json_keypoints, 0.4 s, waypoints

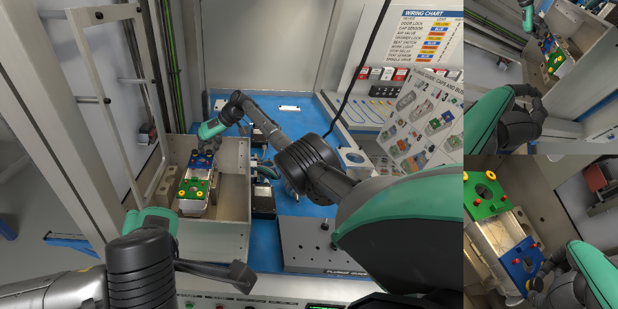R 641 -358 980, 23 -7 -97, 37 93 2, 9, tips 16 30 125, 15 63 125, 7 45 62, -10 43 56, -22 42 51. L 319 -63 1073, 26 25 -93, -83 55 -9, 0, tips 33 -78 95, 29 -110 121, 5 -40 64, -10 -37 59, -22 -38 54. Base. Head -36 36. Camera 83 -52 1437, 65 -47 -60, -58 -81 2
{"right": {"points": [614.1, -349.7, 1096.1, 635.9, -371.3, 979.3, 646.5, -344.7, 979.8], "thumb": [16.1, 30.2, 124.5], "index": [15.4, 62.7, 125.1], "middle": [6.5, 44.9, 62.3], "ring": [-10.1, 43.3, 55.8], "little": [-21.8, 41.5, 51.2]}, "left": {"points": [287.8, -92.5, 1184.5, 310.9, -57.4, 1071.6, 327.5, -68.4, 1073.4], "thumb": [32.6, -77.6, 94.6], "index": [28.7, -109.6, 121.3], "middle": [5.4, -40.3, 64.3], "ring": [-9.7, -37.4, 58.9], "little": [-22.2, -37.8, 54.0]}, "base": [0.0, 0.0, 0.000], "head": [-0.621, 0.620]}

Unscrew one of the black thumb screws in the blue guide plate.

{"right": {"points": [624.2, -338.7, 1097.2, 628.4, -367.0, 979.5, 653.7, -346.9, 980.0], "thumb": [16.3, 27.1, 124.8], "index": [14.9, 65.8, 124.9], "middle": [6.5, 45.0, 62.3], "ring": [-10.2, 43.7, 55.5], "little": [-21.0, 40.6, 51.9]}, "left": {"points": [288.3, -92.1, 1184.5, 311.0, -57.2, 1071.5, 327.6, -68.2, 1073.2], "thumb": [32.8, -77.9, 95.0], "index": [29.3, -109.0, 121.3], "middle": [5.4, -40.3, 64.2], "ring": [-9.5, -37.6, 59.6], "little": [-22.1, -37.8, 54.0]}, "base": [0.0, -0.3, 0.000]}
